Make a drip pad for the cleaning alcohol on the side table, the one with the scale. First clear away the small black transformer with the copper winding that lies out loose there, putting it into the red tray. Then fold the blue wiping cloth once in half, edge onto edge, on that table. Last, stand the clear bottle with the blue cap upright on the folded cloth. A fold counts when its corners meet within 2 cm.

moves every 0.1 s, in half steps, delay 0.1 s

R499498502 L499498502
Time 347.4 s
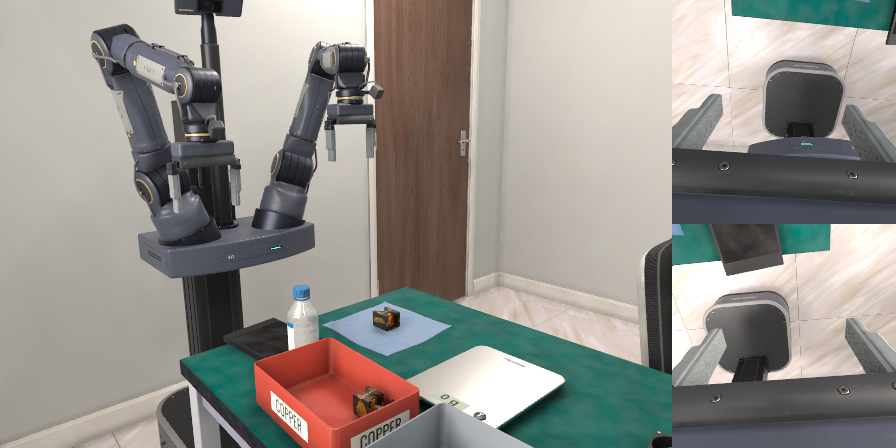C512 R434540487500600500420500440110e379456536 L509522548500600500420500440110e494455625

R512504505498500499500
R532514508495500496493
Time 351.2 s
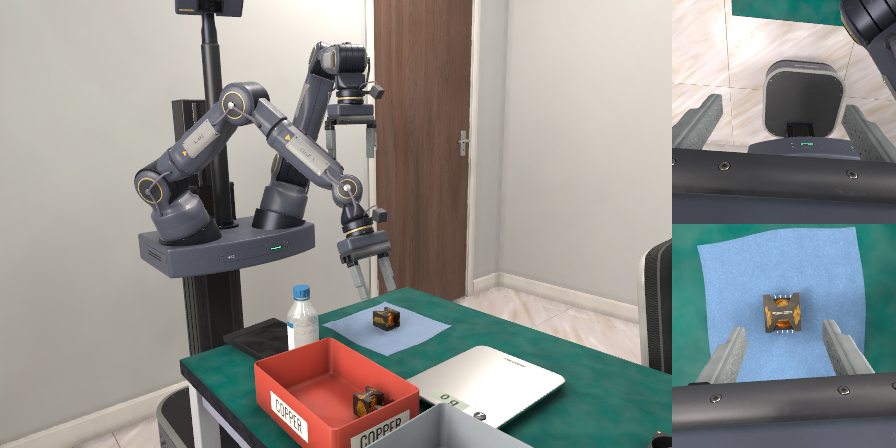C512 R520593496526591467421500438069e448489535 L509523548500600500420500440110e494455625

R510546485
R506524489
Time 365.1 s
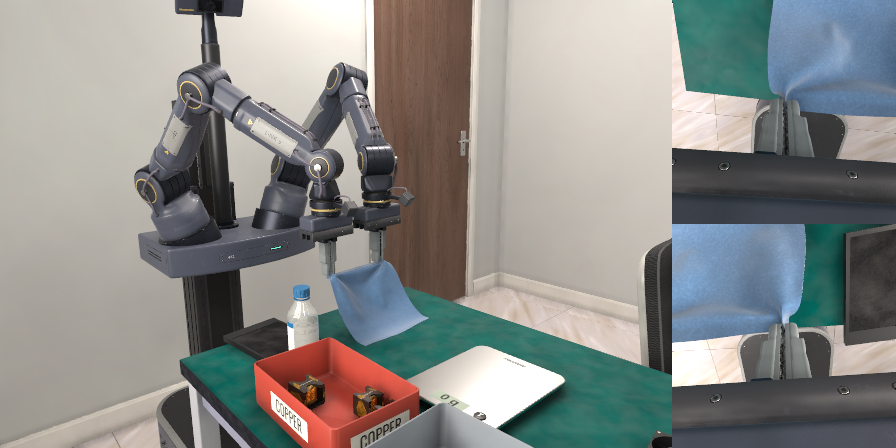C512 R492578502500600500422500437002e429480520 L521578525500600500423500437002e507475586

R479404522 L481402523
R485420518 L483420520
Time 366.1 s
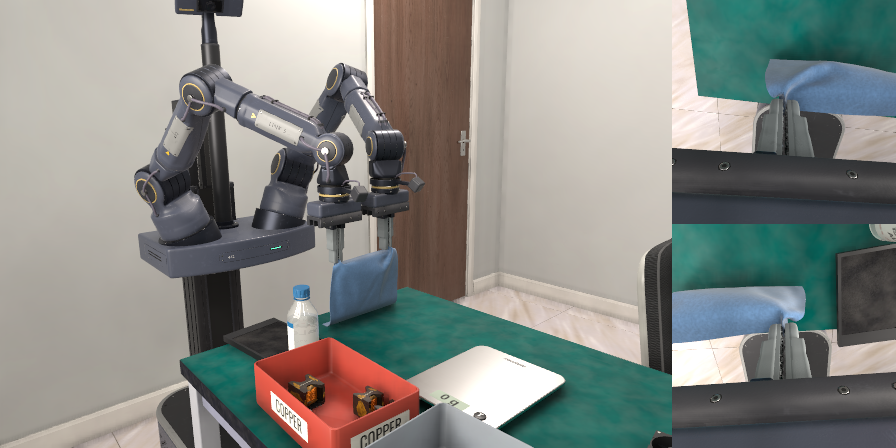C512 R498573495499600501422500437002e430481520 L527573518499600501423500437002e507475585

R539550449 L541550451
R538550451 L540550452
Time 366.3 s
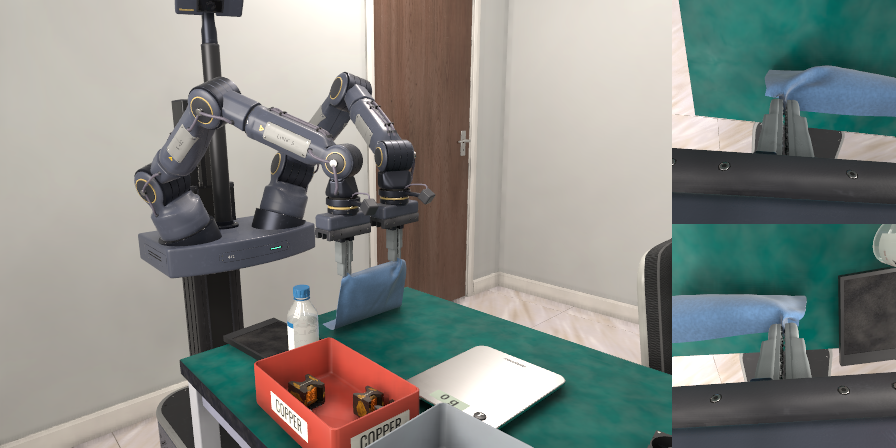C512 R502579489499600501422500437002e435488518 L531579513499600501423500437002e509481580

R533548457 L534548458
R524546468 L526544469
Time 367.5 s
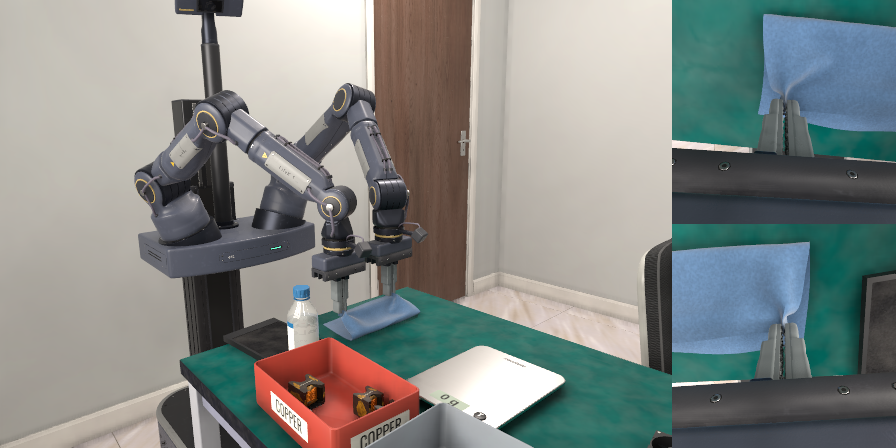C512 R498599494500600500422500437002e438495515 L527599518500600501423500437002e511489574

hold
R494504508 L495504509500502500500
R487512518498502499500 L489514517500504500500
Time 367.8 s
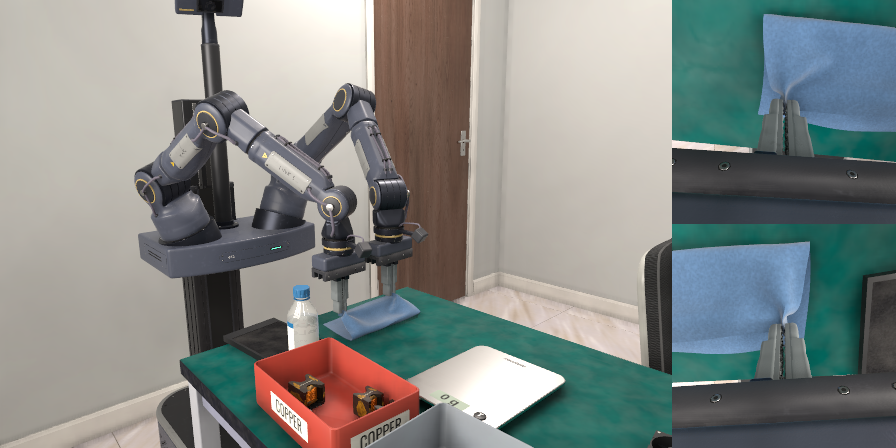C512 R498599494500600501422500437002e438495515 L527599518500600501423500437002e511489574

R483516527498504499500 L485520524500506500500
R480518530500506500500 L484522526500506500500
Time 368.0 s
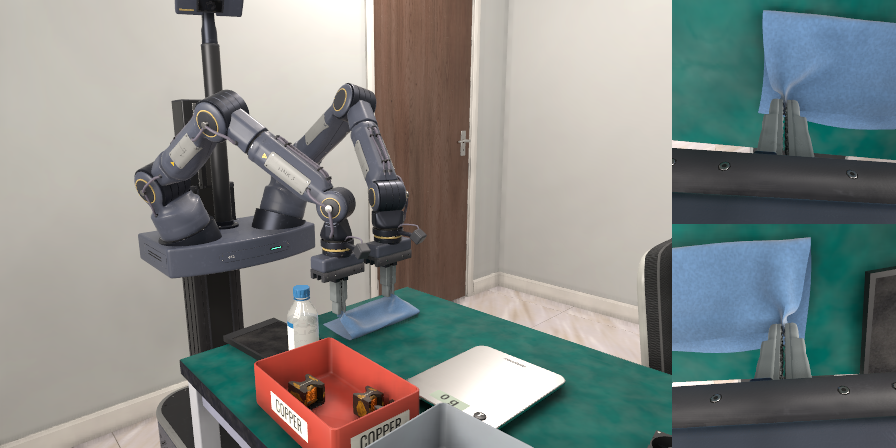C512 R498600495500600500422500437002e438494515 L527600518500600501422500437002e512488575

R484520526 L485522521500504500500
R487520518500504500500 L489520514e508510499
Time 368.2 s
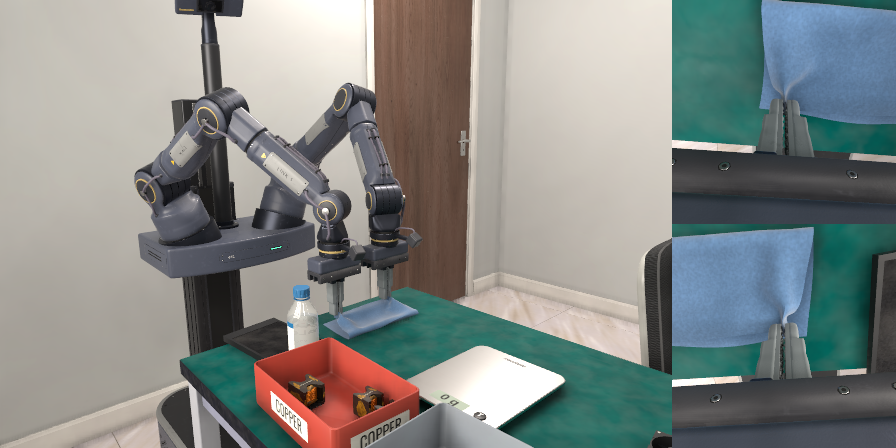C512 R495603499500600500421500439002e438493516 L525603522500600501420500440002e512488575

R492516509 L495516506500502500500
R495516506500500500511 L496514505500502500511
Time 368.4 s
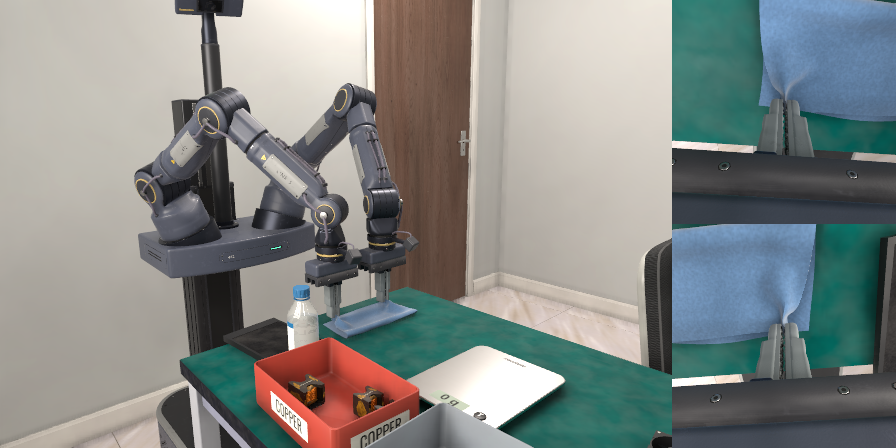C512 R494605501500600500420500440002e439493517 L524605523500600501420500440002e512489575

R496510502 L499510504
R493504499500500500516 L503504505500500500516
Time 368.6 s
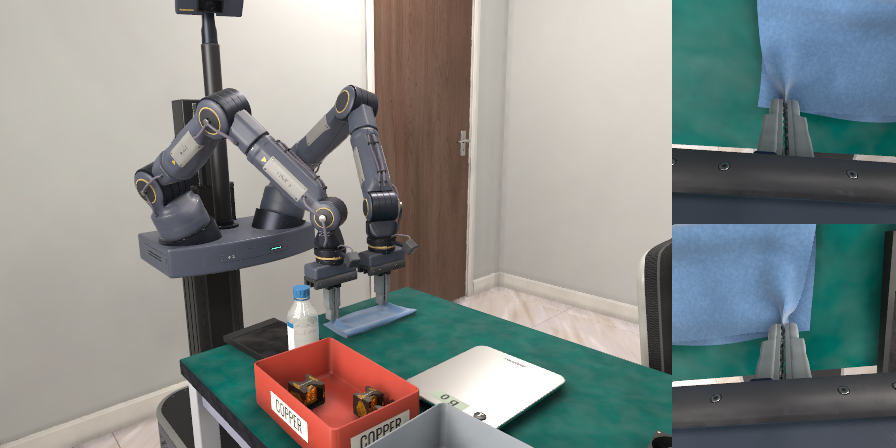C512 R494607501500600500420500440002e439494517 L523607523499600501419500441002e513490575

R493500496 L506500508
R491498495498500499506 L505500507500500500511
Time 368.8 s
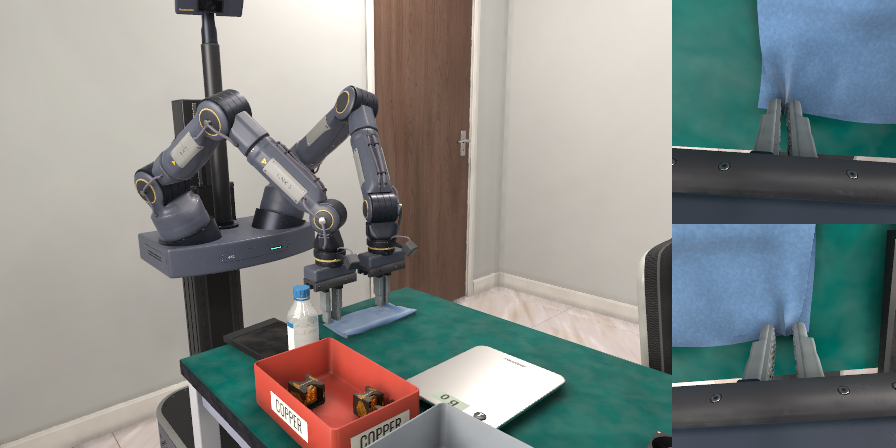C512 R493607501500600500420500440018e439494517 L524608524500600501419500441013e513490575

R491498495 L506500505
R493498496 L506500505
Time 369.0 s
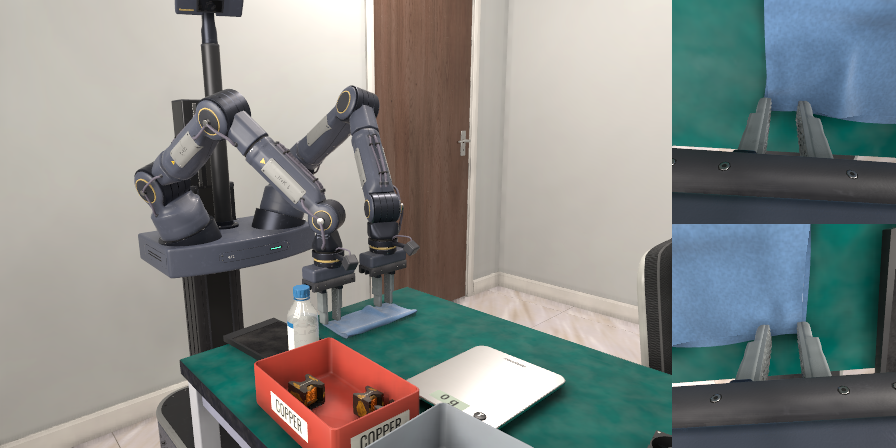C512 R493607501500600500420500440024e439494516 L525608525499600501419500441024e514490575

R494500498
L502500504
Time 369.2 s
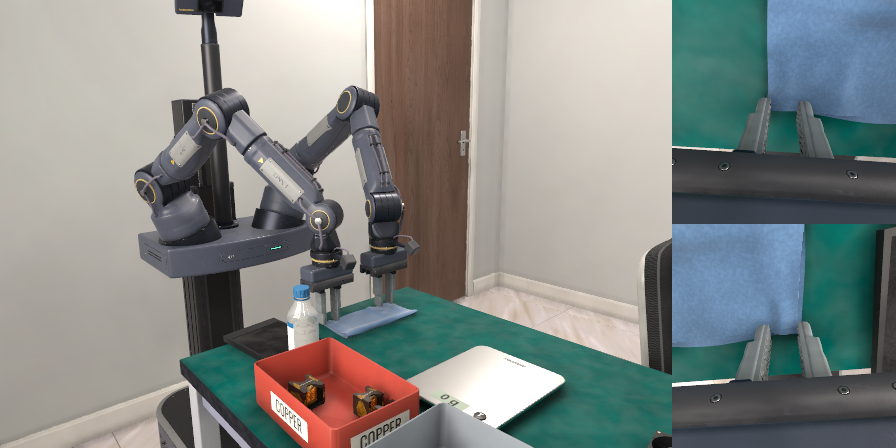C512 R492607500500600499420500440024e438493516 L525608525499600501419500441024e514490576

hold
hold
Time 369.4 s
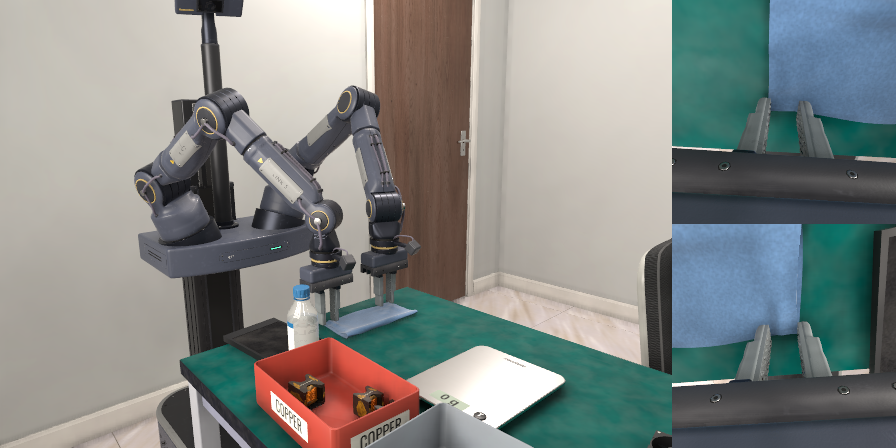C512 R492607500500600500420500440024e438493516 L525608525499600501419500441024e514490576

R498474499 L499478502
R498446496500500500510 L499454502
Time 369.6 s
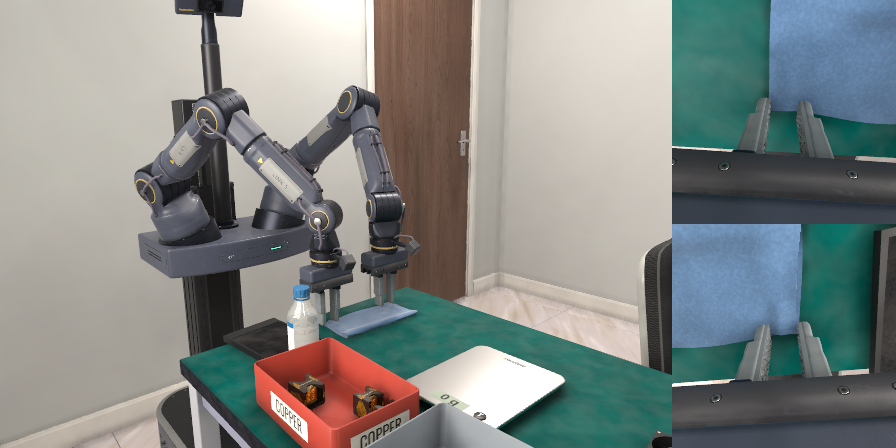C512 R492607500500600500420500440024e438493516 L525608525499600501419500441024e514490576

R494422479500500500500 L499426502
R488410461500500500521 L502410504
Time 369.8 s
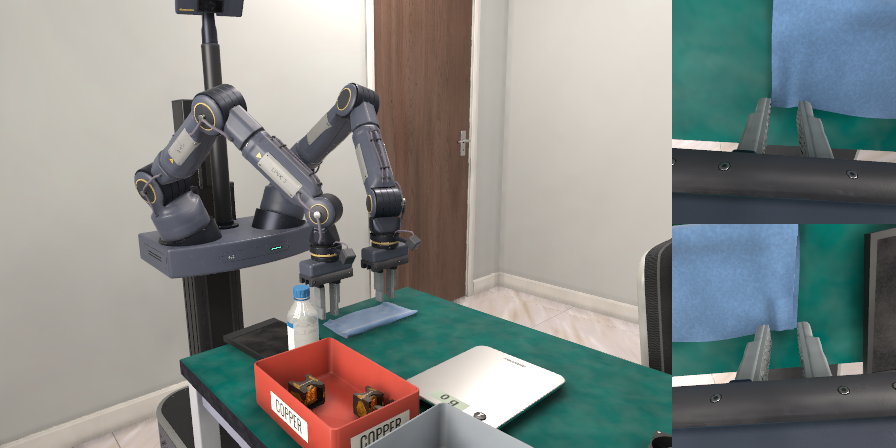C512 R492602499500600500420500440024e436490517 L526603525499600501419500441024e514487578

R484402448 L511402515
R483404445500500500516 L521406528
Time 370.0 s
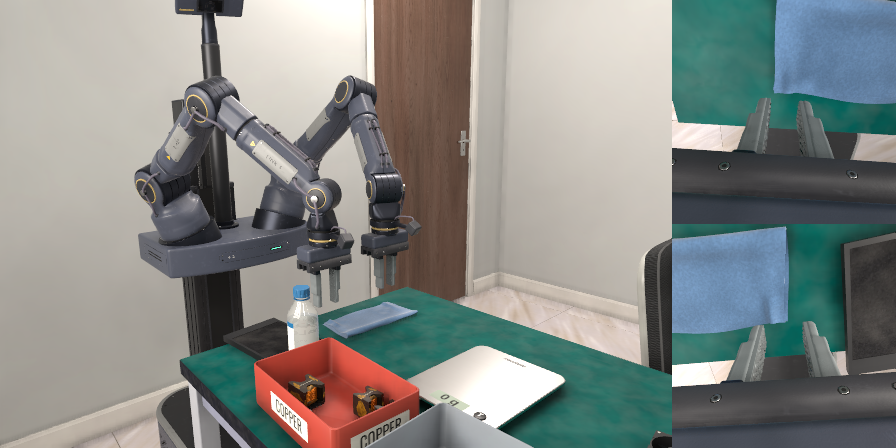C512 R491593495500600499420500440041e432486516 L526594526500600501419500441024e512482581

R485408443 L534418541
R483412439502500501513 L543426551
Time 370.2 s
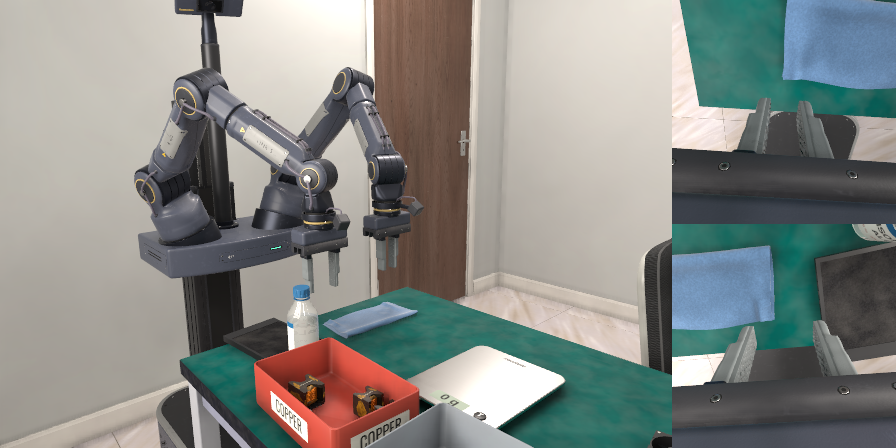C512 R489582489501600499420500440057e427482516 L528584528500600501419500441024e511477588

R482424428 L548432558
R478444417500500500511 L548434558
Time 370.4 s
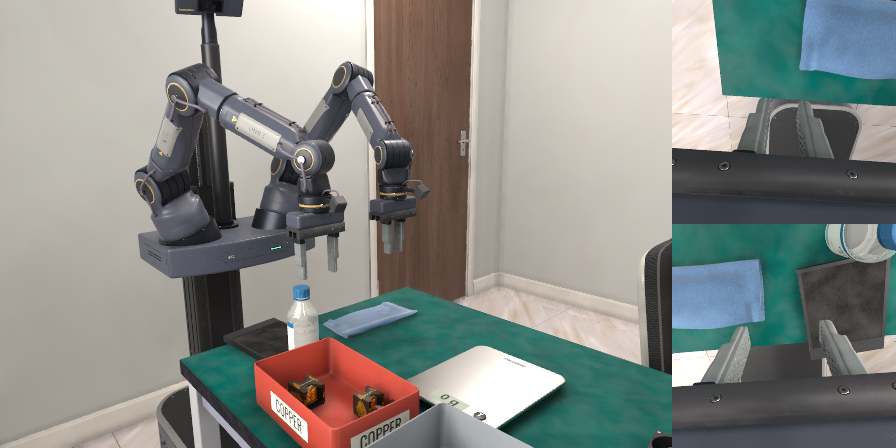C512 R488575484500600500420500440063e424480515 L532578532500600500419500441024e512472594

R474470406 L549436556
R473490405499500502504 L545440553
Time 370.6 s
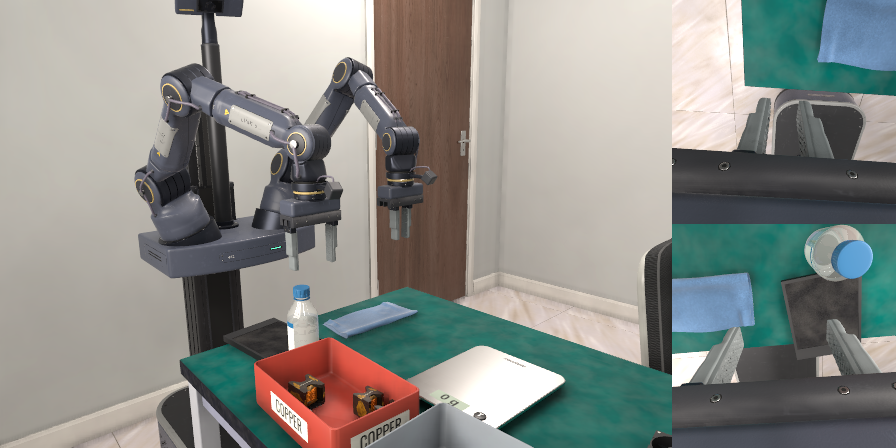C512 R485566474500600500420500440081e422481513 L538569540499600500419500441024e512469601

R477500418 L535454542
R483502445 L521468528
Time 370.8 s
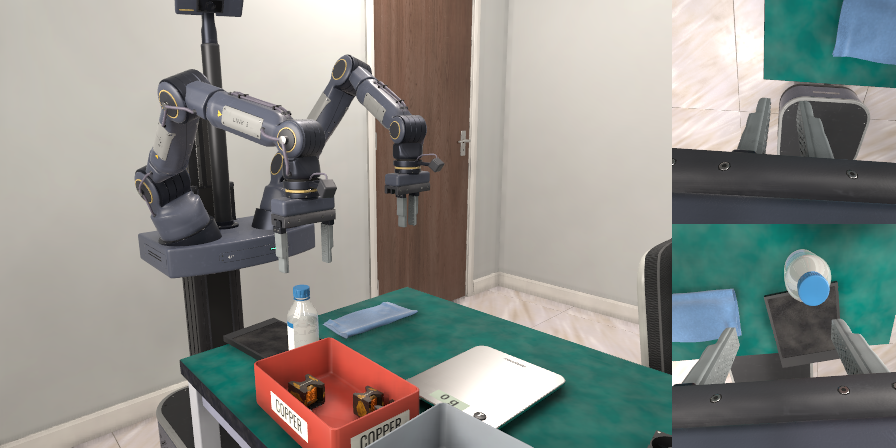C512 R482565464500600500420500440085e422485509 L543563545499600500419500441024e511467607

R492502475 L510484513
R495500493 L502494504
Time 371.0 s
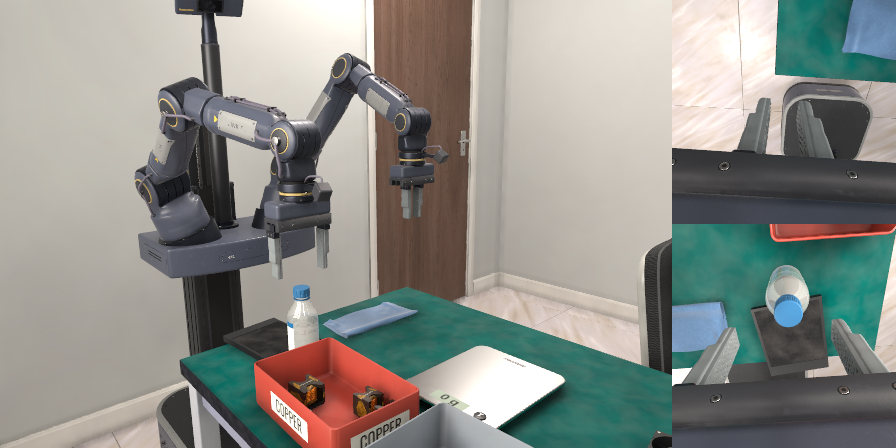C512 R481566457500600500420500440085e422489507 L546559548499600501419500441024e511466609

hold
R499498502
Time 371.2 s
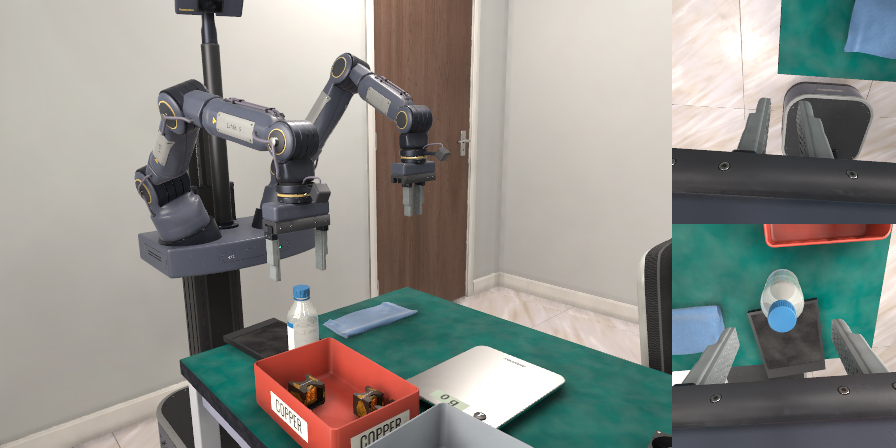C512 R480566456500600500420500440085e422490506 L546558549499600501419500441024e511466610

R499502502500500500497
R500518503
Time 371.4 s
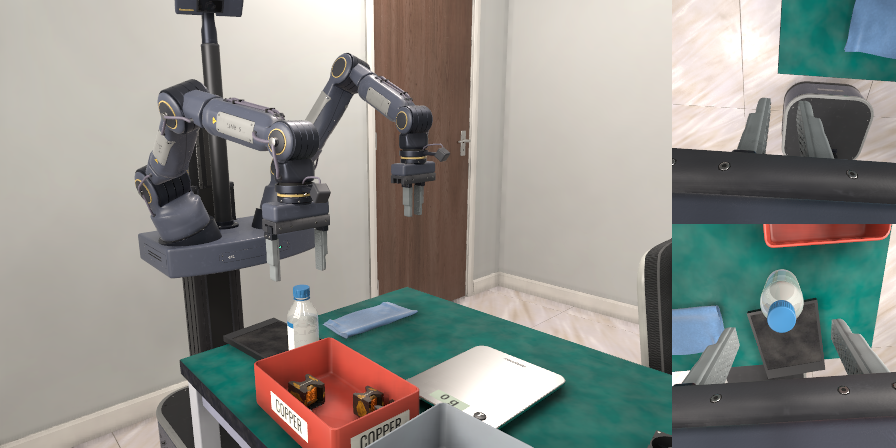C512 R480566456500600500420499440085e422489506 L546559549499600501419500441024e511466610

R500540503
R500558503498500499494
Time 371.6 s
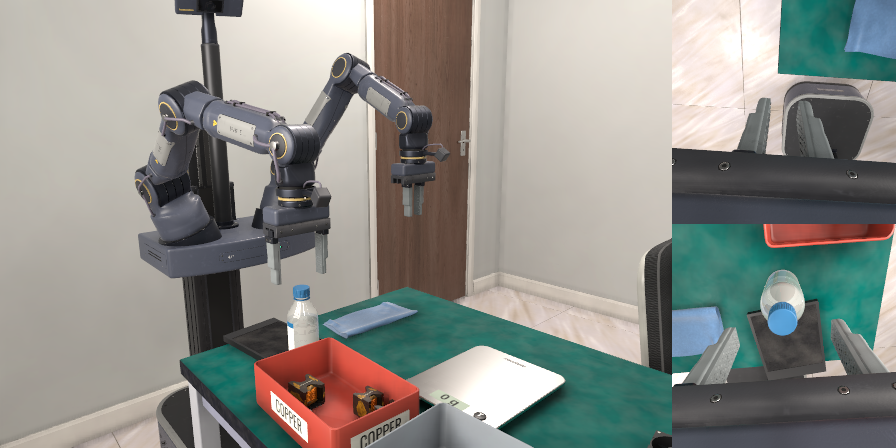C512 R481569456499600500420499440082e423490506 L546559549499600501419500441024e511466610

R499568502498500499492
R499572502
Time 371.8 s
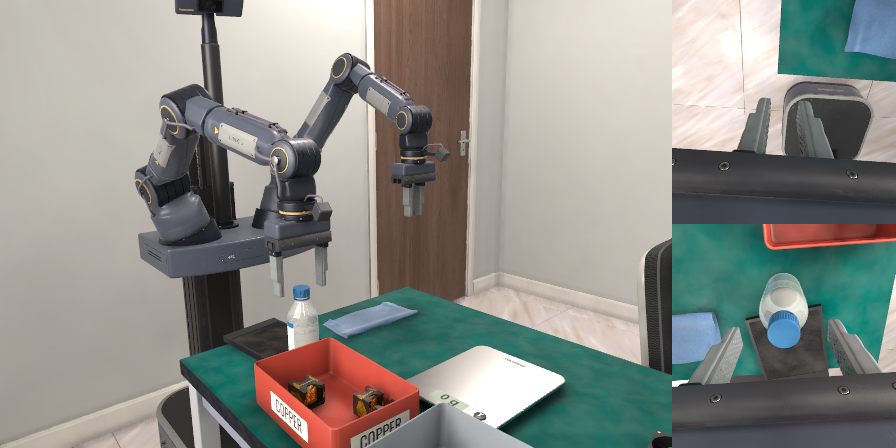C512 R481575456500600499420499440074e423492505 L546559549499600501419500441024e511466610

R499564502500500500491
R499550502
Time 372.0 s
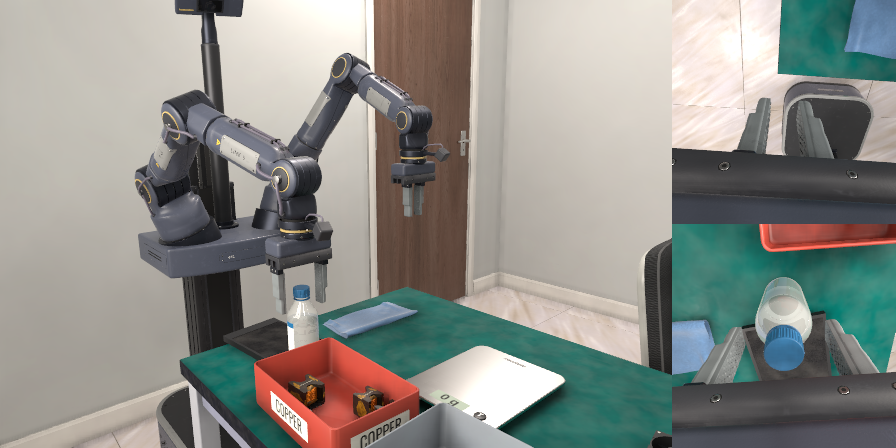C512 R481583456500600500420499440068e424495504 L546559549499600501419500441024e511466610

R499534502
R499516502
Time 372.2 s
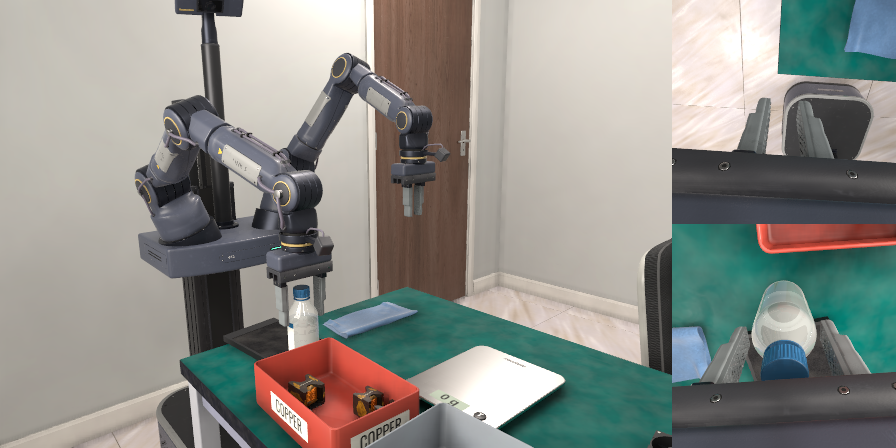C512 R481588456499600500420499440065e425498503 L546559549499600501419500441024e511466610

hold
hold
